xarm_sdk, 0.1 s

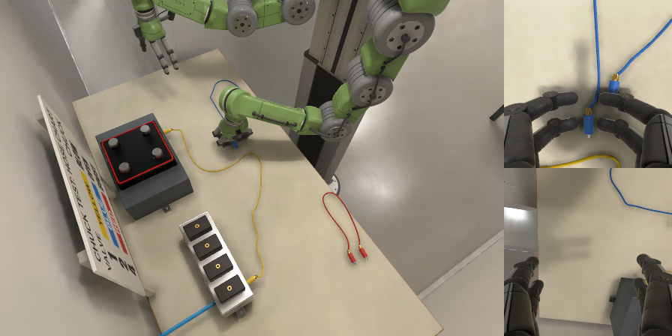R 377 -416 186, 0 0 -100, 0 100 0, 126, tips 18 -74 147, 18 74 147, -18 74 147, -18 -74 147. L 328 -86 15, -7 -22 -97, -96 27 1, 23, tips 18 20 131, 18 -20 130, -18 -20 131, -18 20 131. Base. Camera 700 440 895, -34 -38 -86, -76 65 1
right.set_servo_cartesian([377.3, -416.5, 186.2, 179.9, 0.0, 180.0])
right.set_gripper_position(850)
right.move_thumb(18.4, -73.8, 146.7)
right.move_index(18.4, 73.6, 146.7)
right.move_middle(-18.4, 73.6, 146.7)
right.move_ring(-18.4, -73.6, 146.7)
left.set_servo_cartesian([328.1, -85.5, 14.6, 179.6, -13.2, -105.6])
left.set_gripper_position(157)
left.move_thumb(18.3, 19.6, 130.5)
left.move_index(18.4, -19.8, 130.3)
left.move_middle(-18.4, -19.5, 130.6)
left.move_ring(-18.4, 19.7, 130.7)
base.move(0.0, 0.0, 0.0)

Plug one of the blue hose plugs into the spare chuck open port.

right.set_servo_cartesian([377.3, -416.4, 186.2, 180.0, 0.0, 180.0])
left.set_servo_cartesian([332.1, -87.0, 12.1, 179.8, -13.9, -105.6])
left.move_thumb(18.2, 19.5, 131.4)
left.move_index(18.4, -19.9, 130.2)
left.move_middle(-18.4, -19.8, 130.9)
left.move_ring(-18.4, 19.8, 130.6)
base.move(0.0, -0.1, 0.0)
